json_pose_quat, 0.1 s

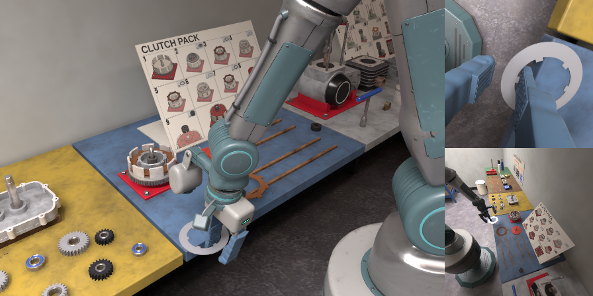R 351 176 3, 18 -1 -98, 98 -6 18, 30. Base. Camera -58 589 584, 59 -62 -52, -72 -69 1
{"arm": {"position": [0.351, 0.176, 0.003], "rotation": [0.065, 0.726, 0.682, 0.061], "gripper": 0.030}, "base": [0.000, 0.000, 0.000]}

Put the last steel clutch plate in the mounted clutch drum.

{"arm": {"position": [0.350, 0.177, 0.003], "rotation": [0.065, 0.726, 0.682, 0.065]}}
